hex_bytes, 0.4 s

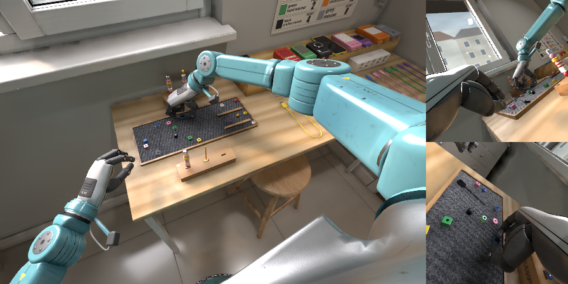R -104 515 487, 0 100 1, -100 0 -2, 3, tips 18 33 106, 18 59 108, 6 44 65. L -223 469 280, 32 59 74, 0 79 -62, 2, tips 15 -38 124, 21 -55 125, 4 -56 125. Base. Camera 524, 0 80 60, 100 0 0

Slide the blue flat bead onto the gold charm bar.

7FB7F7773800800800FE8800800800800800800800800800800800800800800800F9B800800800800800800800800800800800800
